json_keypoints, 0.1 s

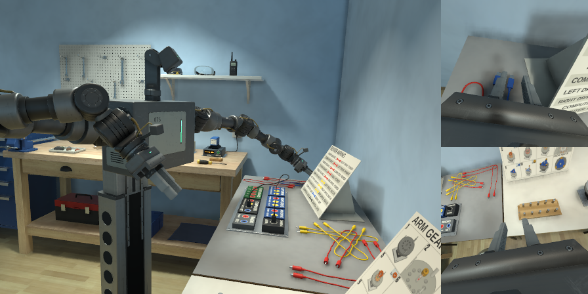R 472 -365 279, 64 30 -71, 42 -91 0, 32. L 497 846 71, 80 17 -58, 20 -98 -1, 32. Base. Camera 947 -925 513, -52 84 -16, 85 53 3
{"right": {"points": [394.7, -400.2, 363.8, 460.5, -340.9, 278.8, 482.7, -388.4, 279.0]}, "left": {"points": [400.8, 826.0, 140.0, 501.7, 820.8, 70.4, 491.4, 871.4, 70.8]}, "base": [0.0, 0.0, 0.000]}

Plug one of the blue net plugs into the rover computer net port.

{"right": {"points": [394.9, -400.3, 363.8, 460.7, -340.9, 278.7, 482.9, -388.4, 278.9]}, "left": {"points": [407.2, 828.3, 121.2, 508.5, 821.8, 52.3, 498.7, 872.5, 52.4]}}
